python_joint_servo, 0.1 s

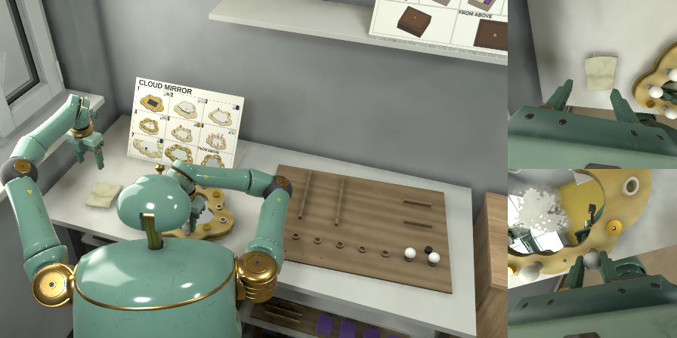R joints 112 20 -70 119 -132 137 75, 438 -51 69, 0 0 -100, -45 -89 0, 30. L joints 147 28 -125 61 -91 111 -39, 675 269 141, 0 -1 -100, -46 -89 0, 70. Torso joints 103. Base. Camera -585 -162 1163, 76 -7 -65, -7 -100 2
right.servo_j([1.962, 0.357, -1.223, 2.077, -2.296, 2.389, 1.308])
right.gripper.move(0.030)
left.servo_j([2.568, 0.485, -2.180, 1.066, -1.597, 1.937, -0.689])
left.gripper.move(0.070)
torso.move(0.103)
base.move(0.000, 0.000, 0.000)

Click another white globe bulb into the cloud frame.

right.servo_j([1.953, 0.357, -1.227, 2.081, -2.301, 2.384, 1.313])
right.gripper.move(0.023)
